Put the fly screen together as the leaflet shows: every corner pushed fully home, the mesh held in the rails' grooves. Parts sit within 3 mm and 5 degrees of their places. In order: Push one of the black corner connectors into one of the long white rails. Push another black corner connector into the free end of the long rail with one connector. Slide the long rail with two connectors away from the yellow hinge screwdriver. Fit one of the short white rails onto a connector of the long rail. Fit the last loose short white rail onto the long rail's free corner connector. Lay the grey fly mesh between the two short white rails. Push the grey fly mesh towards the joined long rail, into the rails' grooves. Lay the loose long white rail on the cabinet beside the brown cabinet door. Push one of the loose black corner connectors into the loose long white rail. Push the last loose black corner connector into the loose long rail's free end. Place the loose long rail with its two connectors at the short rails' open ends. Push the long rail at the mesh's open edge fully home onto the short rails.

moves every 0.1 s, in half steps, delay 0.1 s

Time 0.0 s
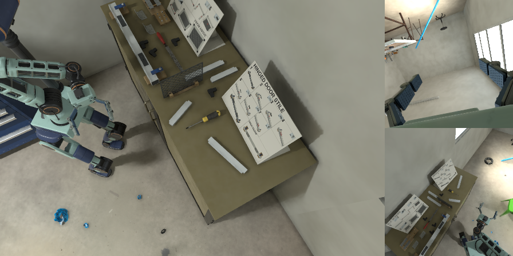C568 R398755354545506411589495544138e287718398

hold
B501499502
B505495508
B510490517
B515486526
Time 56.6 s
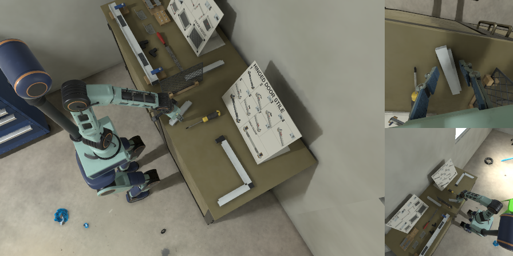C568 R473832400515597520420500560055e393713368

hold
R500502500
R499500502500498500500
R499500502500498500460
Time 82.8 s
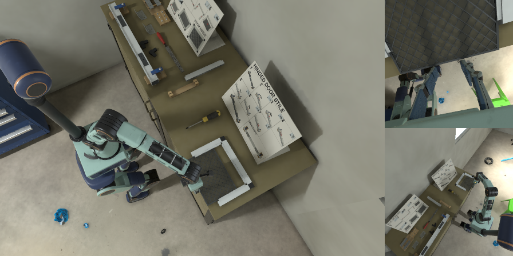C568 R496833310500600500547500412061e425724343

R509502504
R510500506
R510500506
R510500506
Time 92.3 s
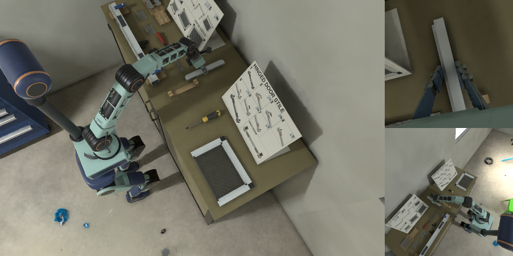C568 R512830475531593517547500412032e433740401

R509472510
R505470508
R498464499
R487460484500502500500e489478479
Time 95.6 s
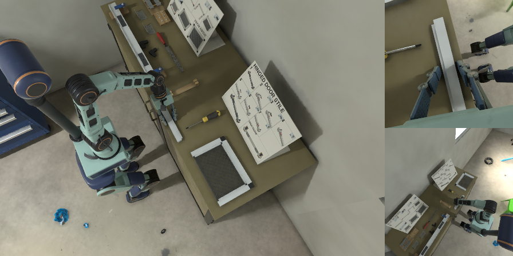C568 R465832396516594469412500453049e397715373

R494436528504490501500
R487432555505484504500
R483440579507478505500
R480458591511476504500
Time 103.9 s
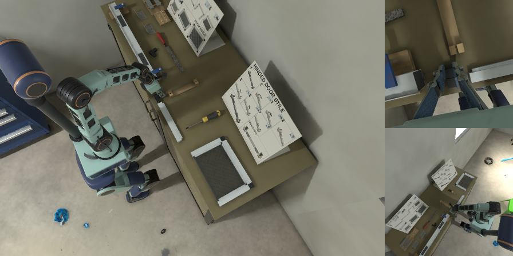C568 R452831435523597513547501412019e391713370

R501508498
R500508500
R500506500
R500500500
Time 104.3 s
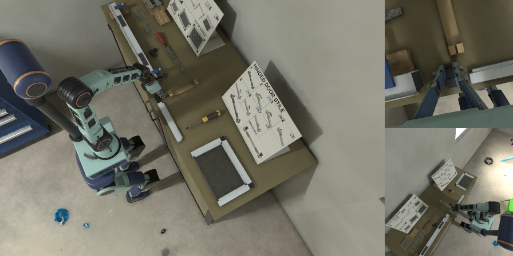C568 R452832435522597513548501412019e392714370

hold
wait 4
R501500498
R502502494
R504502491
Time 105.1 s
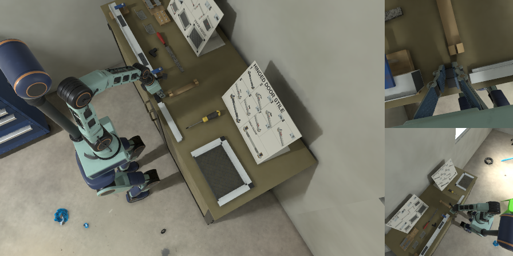C568 R452832435522597513548501412019e392713370

R505502491
R505502491
R505502491
R507502488
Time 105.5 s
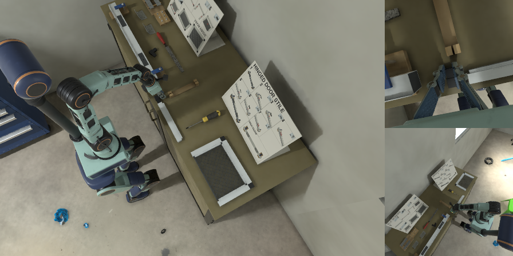C568 R453832433522597513548501412019e392713369

R508502486
R508502486
R508502486
R506502485
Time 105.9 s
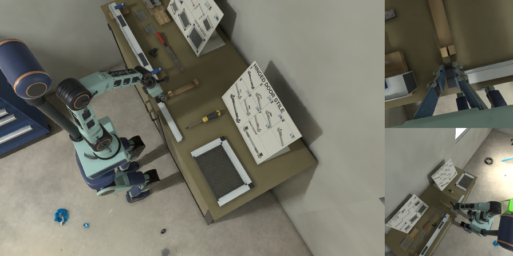C568 R454832430522597513548501412019e391713368

R505502487
R504502491
hold
R501502498
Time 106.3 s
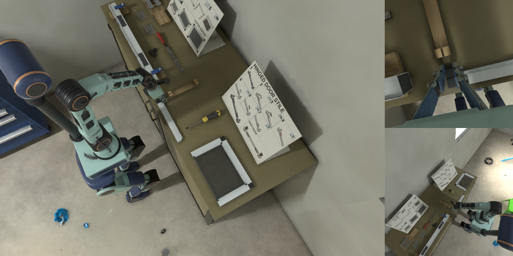C568 R455832428522597513548501412019e390713367

hold
hold
R500502500500500500518
hold
hold
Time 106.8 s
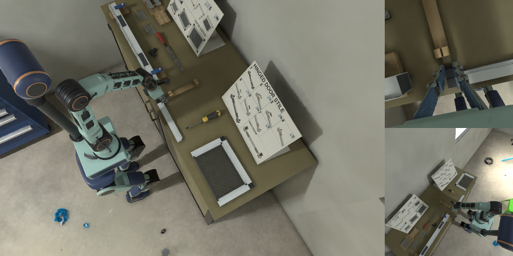C568 R455832428522597513547501412027e391713367

hold
hold
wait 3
R500480500
R500456500500498500534
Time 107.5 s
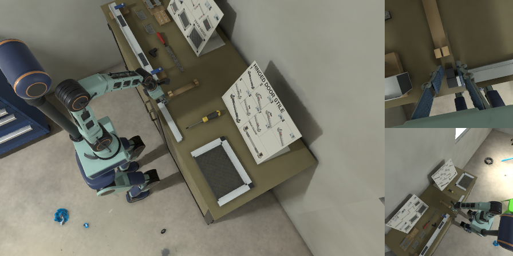C568 R455832428522597513547501412037e390713367

R498430510
R498416523500496500500
R493420547499494502500
R487436568500492504500
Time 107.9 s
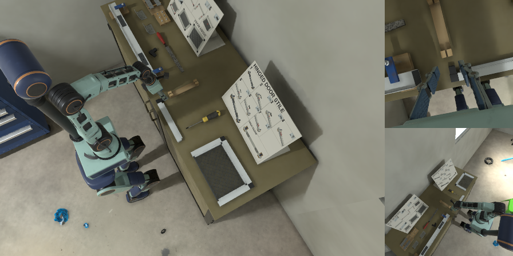C568 R455816431522597513550501413066e385713363

R486454587505492504500
R484470592507490505500
R481482594509490504500
R482488598510490502500
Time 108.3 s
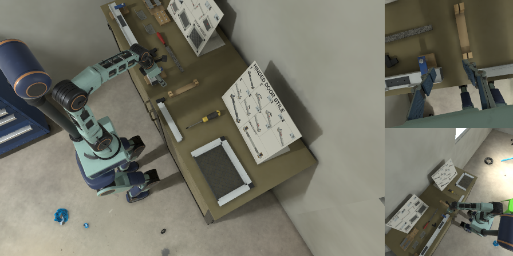C568 R452807449518597518555505417071e391713370

R479490599510490502500
R479496595506490500500
R477500594501492498500
R473502593496492499500
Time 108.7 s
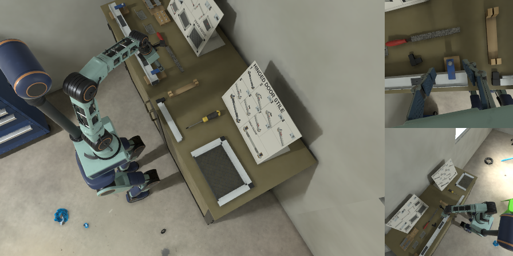C568 R447806471516596523561509421071e398716381

R469506593492492499500
R465510592490494498500
R460518588491494496500
R458530580493494497500
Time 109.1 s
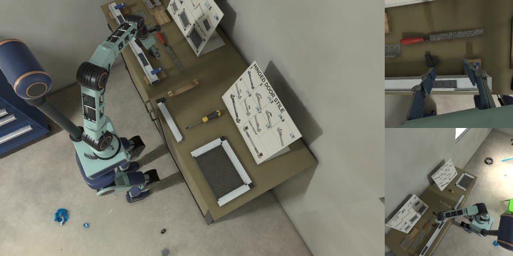C568 R440807491516597517565503424071e403724399

R468552556496494500500
R476568534498494499500
R486560514
R493538502
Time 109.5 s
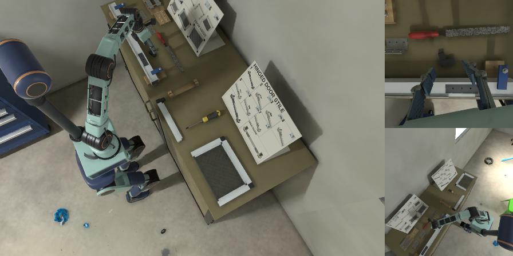C568 R433819502516598513568499427071e404730409

R499516497
hold
R500500500
R500500500499500502500
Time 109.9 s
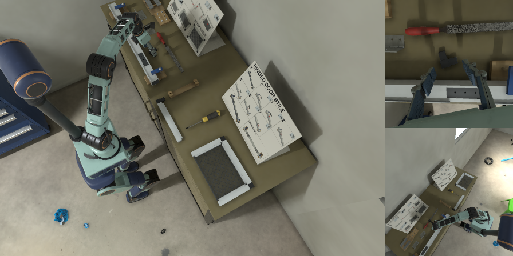C568 R433822502516598514568500427071e404730409

hold
hold
R506522502500498500500
R509544505
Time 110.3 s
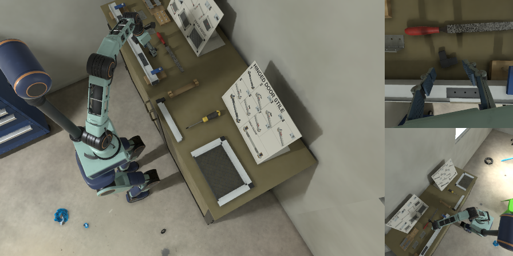C568 R433824502515598514568500427071e405731410

R510546506
R505532504
R502522501
R501512503
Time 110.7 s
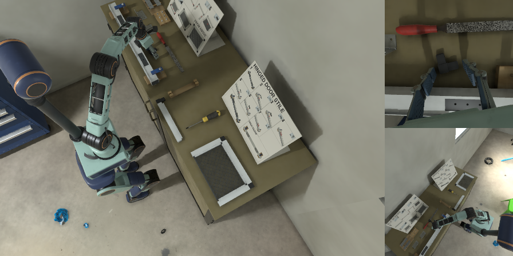C568 R435832503515598514569500427071e406733413

R501504503
hold
hold
R500500500500500500460
R500500500500500500460
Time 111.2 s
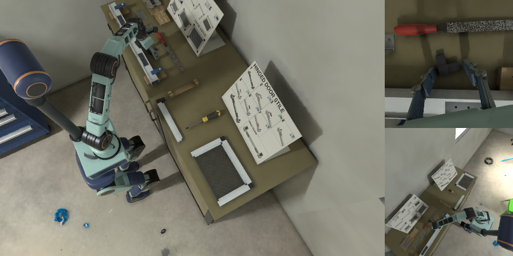C568 R435833504515598514569500427071e407734413

R500500500500500500460
R500500500500500500460
R500500500500500500490
R500500500500500500490
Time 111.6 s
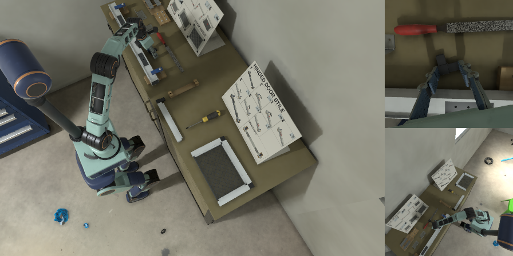C568 R435832503515598514569500427050e407734413

R500500500500500500490
hold
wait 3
R504478500
R509454499
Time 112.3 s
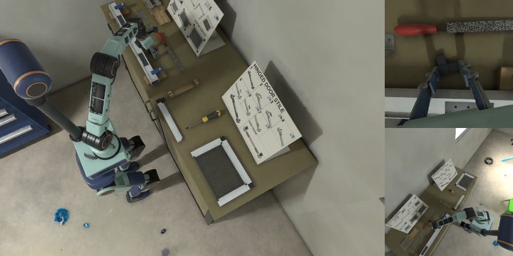C568 R435831504515598514569500427049e406733413

R516428487500496500500
R523416473500492500500
R530420449500490500500
R533438429499486502500
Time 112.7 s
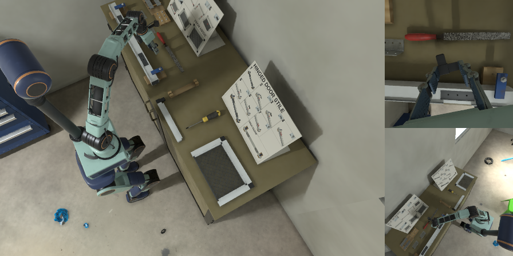C568 R440814497515598515572500431049e406728404

R537456414500482500500
R535470408500480500500
R532480405501478498500
R533484401499476497500
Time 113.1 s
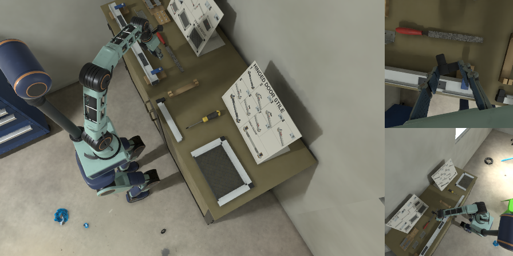C568 R448807478513597519582500443049e403719386

R532490399500476496500
R532496401498476493500
R532500401495474490500
R532502401494474487500
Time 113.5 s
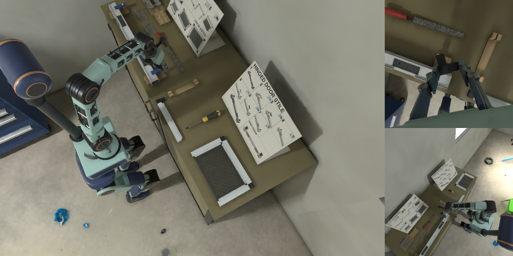C568 R455806455514597521591495460049e395714372

R532506401492474486500
R532508401490474488500
R533508403489474489500
R535510402486472491500
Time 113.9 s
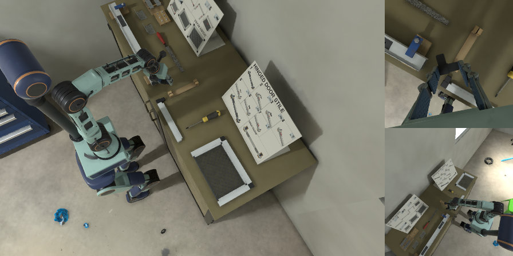C568 R461807434519596519597485479049e386713364

R536512400487472495500
R535514402488472498500
R533514403490472503500
R533514403492472505500
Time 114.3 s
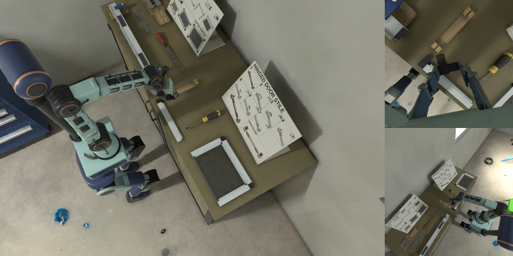C568 R469810412517597515598482502049e385713361

R533516401494472510500
R533514403495472513500
R533514401499472515500
R532514405501474513500
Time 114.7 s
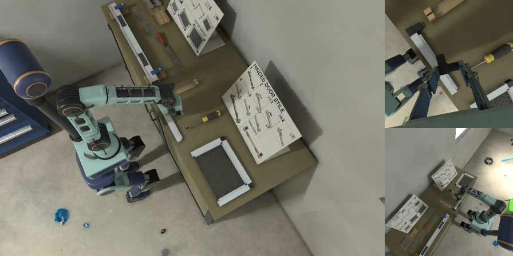C568 R476813390504599515597492523049e393713362

R533514401502476511500
R535516402503478510500
R535522402503480508500
R531530409502482505500
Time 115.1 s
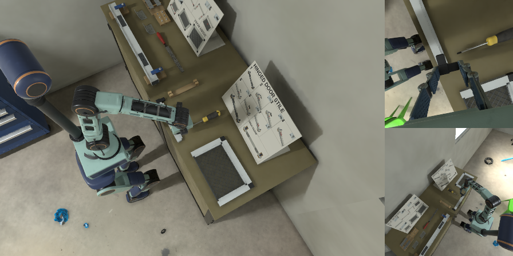C568 R483817369493598518592499539049e407716362

R525548424501486503500
R520562443500490500500
R512558468
R504540491499498497500
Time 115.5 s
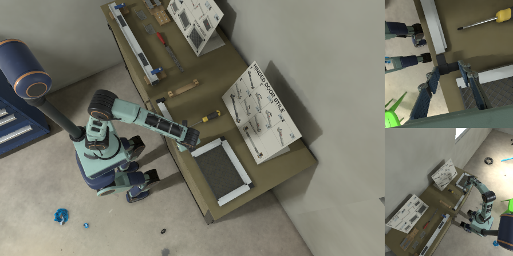C568 R488828356490598519589500547049e418720360

R499520502
R499504502
hold
hold
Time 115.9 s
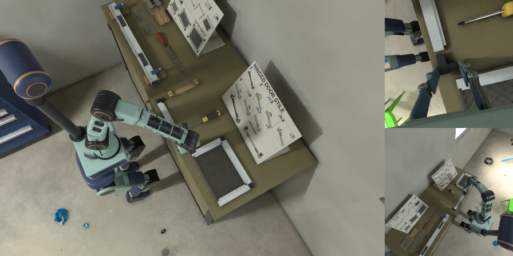C568 R488831356491598519588499547049e419720360

hold
R501502503499498502500
R500504504
R500506504
R500506500
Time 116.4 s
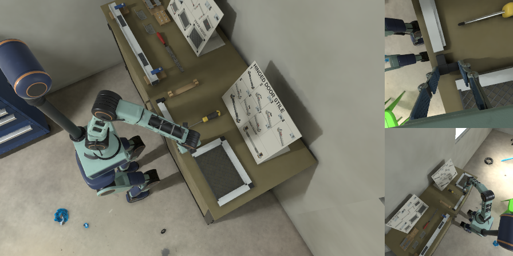C568 R488832357490598518588500548049e420720360

R500508500
R500508500
R500508500
R500500500
hold
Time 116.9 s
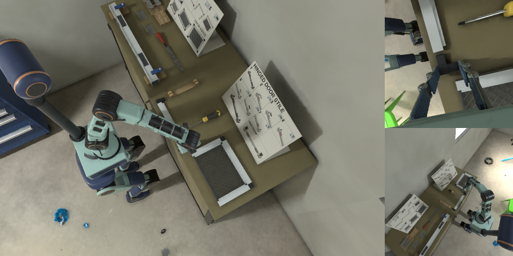C568 R488833357490598518588500548049e420721360

hold
hold
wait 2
R499500504
R496502505
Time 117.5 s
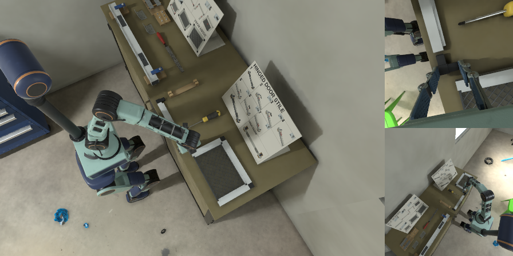C568 R488833357490598518588500548049e420720360

R495502507
R495502509
R496502511
R496502511
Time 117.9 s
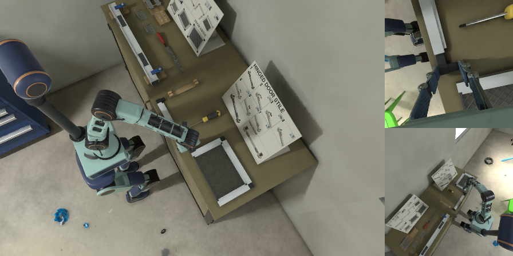C568 R487833358490598518588500548049e419720361

R493502512500500500500
R491502514
R490502515
R492502514
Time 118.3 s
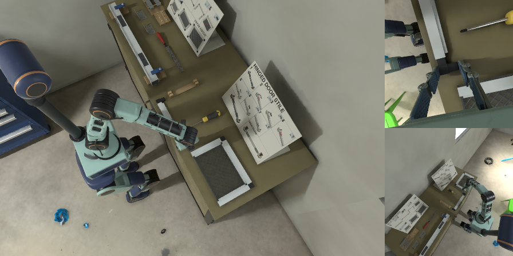C568 R485833361490598518588500548049e418719361

R494502515
R495502513
R495502509
R496502505
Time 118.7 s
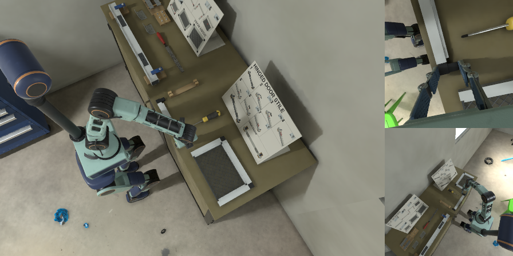C568 R484833364490598518588500548049e416719362

R499502504
hold
hold
hold
R500502500500500500517
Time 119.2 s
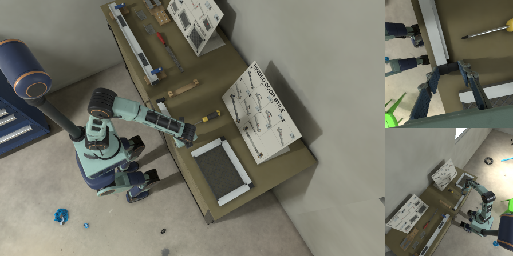C568 R484833364490598518588501548049e416719362

hold
hold
hold
hold
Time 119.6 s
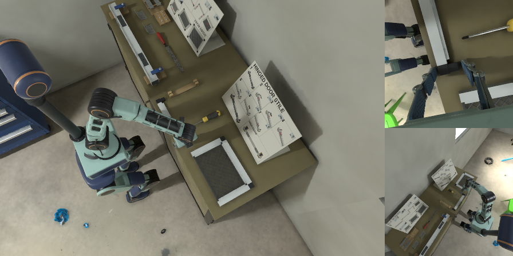C568 R484833364490598518588501548067e416719362

hold
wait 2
R499482502
R496464505498500499480
R483456523495500496500
